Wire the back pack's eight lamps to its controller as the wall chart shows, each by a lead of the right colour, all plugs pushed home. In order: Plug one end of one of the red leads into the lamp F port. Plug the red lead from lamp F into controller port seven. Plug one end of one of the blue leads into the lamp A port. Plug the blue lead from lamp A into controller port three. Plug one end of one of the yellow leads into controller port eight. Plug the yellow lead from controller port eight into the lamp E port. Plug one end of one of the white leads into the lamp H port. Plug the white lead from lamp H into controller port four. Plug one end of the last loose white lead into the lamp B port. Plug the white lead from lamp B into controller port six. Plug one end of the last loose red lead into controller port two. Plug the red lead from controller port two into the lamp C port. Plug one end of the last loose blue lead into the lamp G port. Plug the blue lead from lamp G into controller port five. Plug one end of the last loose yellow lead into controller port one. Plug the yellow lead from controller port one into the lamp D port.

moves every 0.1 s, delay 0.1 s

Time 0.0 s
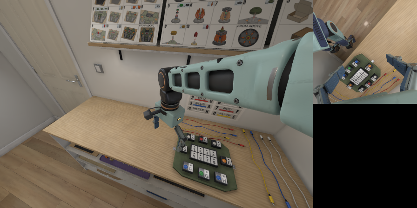C538 R513604321500600495439504579138e539506243 E551538

hold
E500492
E500472
E500443
E475436
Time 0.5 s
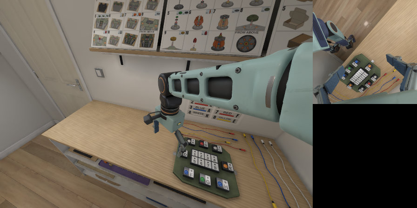C532 R513606320500600495439504579138e539508243 E551532

E429455
E384478
E356492
E347498
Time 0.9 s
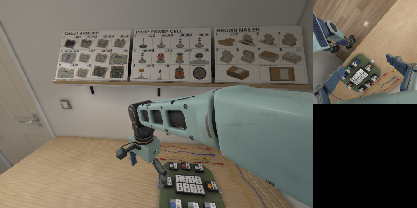C523 R469610315502600496409504541138e528511259 E523523

E372521
E421557
E464576
E488570
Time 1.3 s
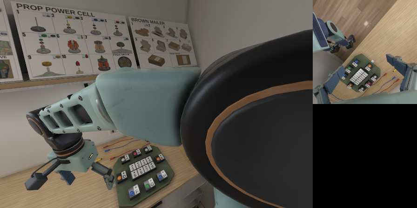C533 R441606301504600497400504508138e515507268 E503533

E497545
hold
hold
hold
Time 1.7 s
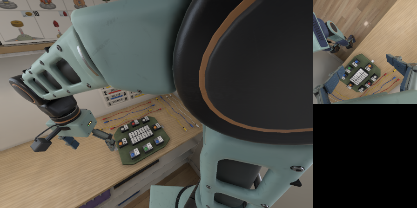C542 R440603302504600497400504506138e515504270 E502542

hold
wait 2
R499499507498502500460
R498499516495505501460
R497503529491509501460
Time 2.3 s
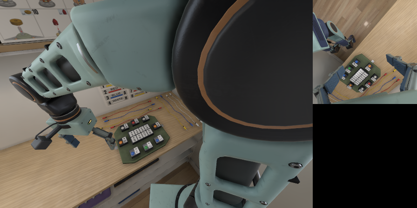C542 R439602304503600495400504509133e514505273 E502542

R497508539488513502460
R496515547486515503460
R497521550485515504460
R497525551485516506460
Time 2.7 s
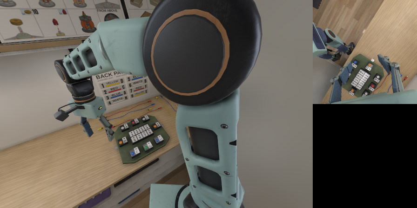C542 R438607320497597476404504527079e507512289 E502542

R497527550486516507460
R497528548487516507464
R497529548488516508500
R498530548488516509500
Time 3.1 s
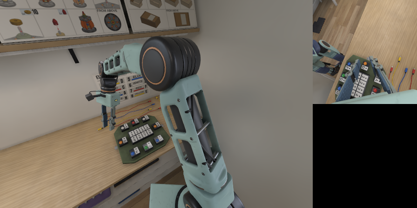C542 R437621343478588457414503551021e505525310 E502542

R499531546489516509500
R498532546489516510500
R497532545490515511500
R497534543491515511500
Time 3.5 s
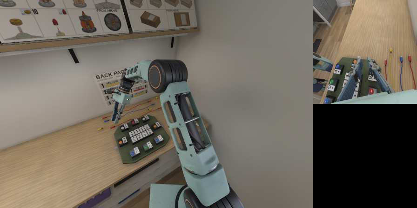C542 R436634363456575450427503568021e509544328 E502542

R496535540492515511500
R495535534493513510500
R494534528494511509500
R493530518497509507500
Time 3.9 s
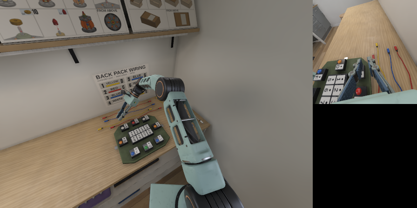C542 R433649377437561452441502581021e513565340 E502542

R492524510499506505500
R493516503
R495510500500501500500
hold
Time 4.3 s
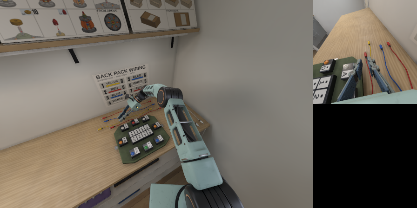C542 R431657380432557455445501584021e513573342 E502542

hold
hold
R496502498
R491504495
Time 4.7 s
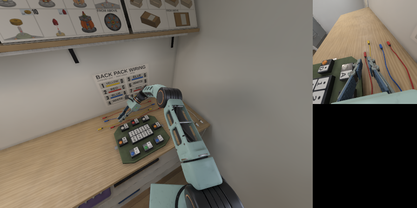C542 R430657380432558455445501584021e513572342 E502542

R484507490500501500500
R479509487
R478510487
R480511488500501500500
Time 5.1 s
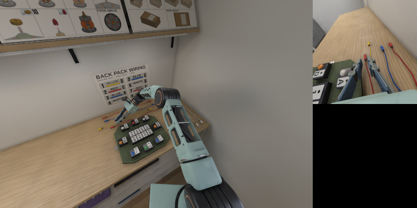C542 R422661375432558455446501584021e509573341 E502542

R485511491
R491511494
R496509497
R498506499
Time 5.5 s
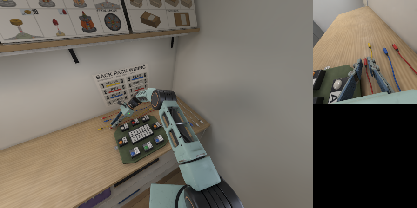C542 R417665372431558456447501585021e507575341 E502542

hold
hold
R500500500500500500479
hold
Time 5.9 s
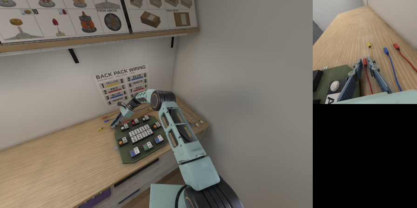C542 R417666372431558456447501585018e507575341 E502542

hold
hold
hold
hold
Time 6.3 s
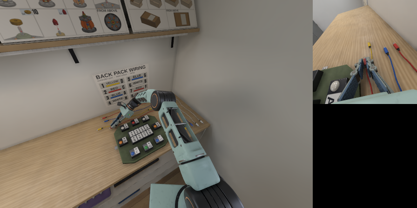C542 R417666372431558456447501585011e507575341 E502542

R501496500
R500490499
R494480497501501500500
R487471494502502500500
R477465489504503499500
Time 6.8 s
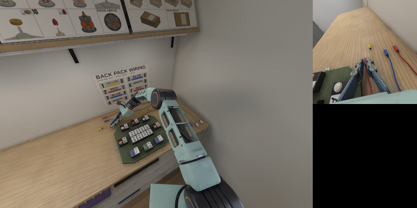C542 R415660371431558457448500585011e507568339 E502542

R469462485506504498500
R465462482506505498500
R463462481506505498500
R462463481507506498500
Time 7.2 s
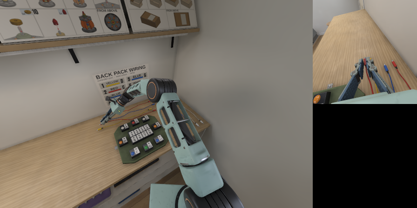C542 R402644365430563467453494588011e502551330 E502542

R460463480507506498500
R461465479507507498500
R461466479508507497500
R460465478508507496500
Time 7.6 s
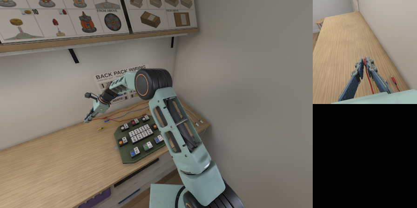C542 R385629356429568481462486591011e493538316 E502542

R460465478508508496500
R460466477508509496500
R461466476508509495500
R463466475508510493500
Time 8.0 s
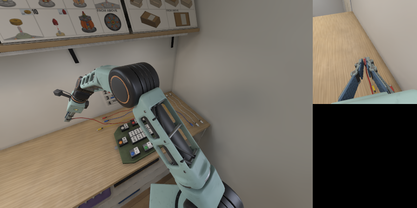C542 R367614347433574497471478593011e481531298 E502542

R466467474508512492500
R476471473507513489500
R491479475505514486500
R511489480503514484500
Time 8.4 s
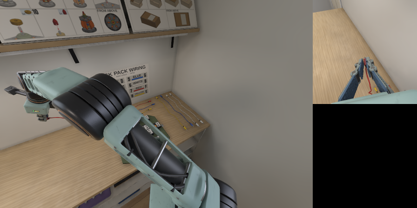C542 R356600335449584517486472595011e468534280 E502542

R530500484501514483500
R543508489498512483500
R549513492497511483500
R551517495496509484500
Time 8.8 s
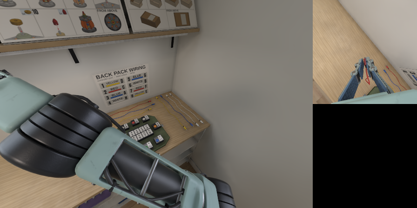C542 R369601330470592524496474596011e467532272 E502542

R552519496495508485500
R552519497495507486500
R552521497494507486500
R551522496494507486500
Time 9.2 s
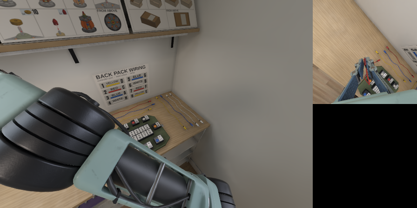C542 R395609327495598519503481598011e471527269 E502542

R552522497494506486500
R552522498494505487500
R551522500494505488500
R551523500494505487500
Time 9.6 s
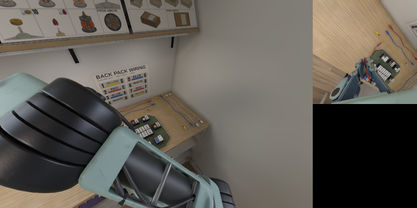C542 R414617326512599512508487599011e474525270 E502542

R551522499494505487500
R549523498494504488500
R549524498494504489500
R546523498494504489500
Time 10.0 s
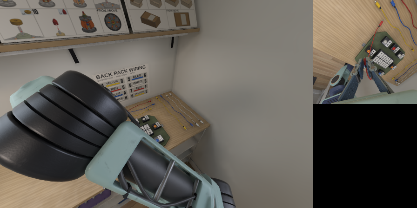C542 R439627325532595501514494599011e475524272 E502542

R543521499494503490500
R537521499495503491500
R533520500496502493500
R529520500496501494500
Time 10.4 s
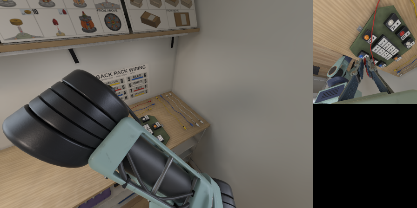C542 R454635324543590493518500598011e474526275 E502542

R527520500497502494500
R520519500498502495500
R513517500498500497500
R506515500
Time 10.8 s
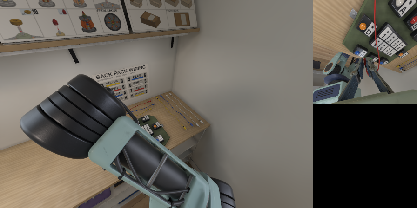C542 R465643324549586488520503598011e471530278 E502542

R503514500500500499500
R500510499
R499507499
R500503500500500501500
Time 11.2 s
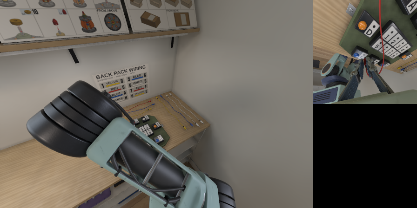C542 R466649323550586488519503598011e469532279 E502542

R500501500
hold
hold
R499503500499500497500
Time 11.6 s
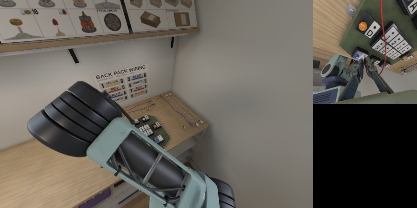C542 R466649323550586487519503598011e469532279 E502542

R498506500498500495500
R499509500498500495500
R500510500
R500511500
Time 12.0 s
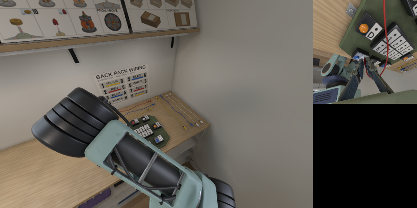C542 R465652323555582485520504598011e465538281 E502542

R500512500
R500510500
hold
R501504500500500502500
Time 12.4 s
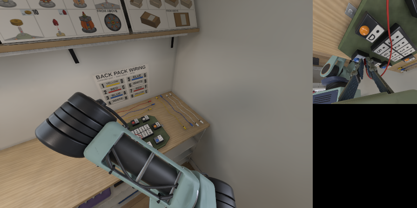C542 R465654324556582485520504598011e464539282 E502542

R501502500
R501501500
hold
hold
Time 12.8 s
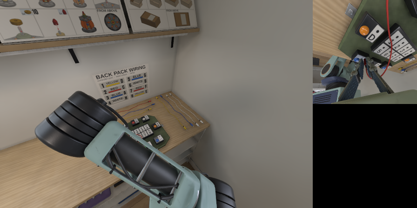C542 R465653324555583485520504598011e465538282 E502542

R501500500
R501499500
hold
hold
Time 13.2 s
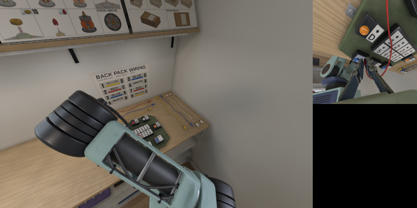C542 R465653323554583485520504598011e465538281 E502542

R500501500
R500502500500500500514
R500503500500500500510
hold
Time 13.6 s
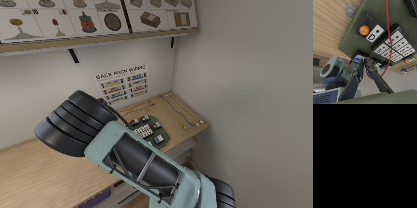C542 R465653324554583485520504598011e465538282 E502542

hold
hold
hold
R500499500
